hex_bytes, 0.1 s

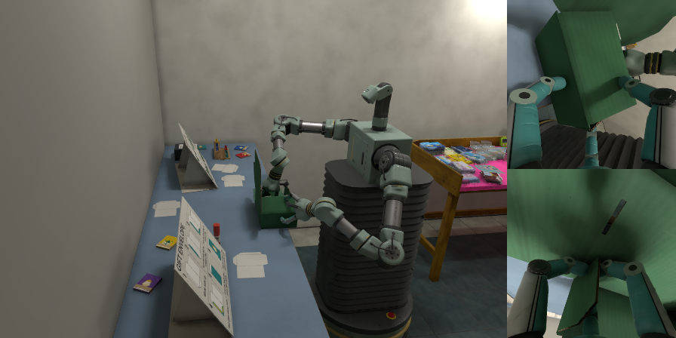R 57 893 1636, -30 95 -2, 1 -2 -100, 0, tips 0 -13 130, 3 2 131, -7 2 131. L 160 818 1442, -51 44 74, -24 -90 37, 90, tips 0 54 146, 44 -26 146, -47 -27 146. Base. Camera 896, 0 40 92, 100 0 0

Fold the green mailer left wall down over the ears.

800800800800800800FCD8008008008008008008008008008008008008008008007D2800800800800800800800800800800800800
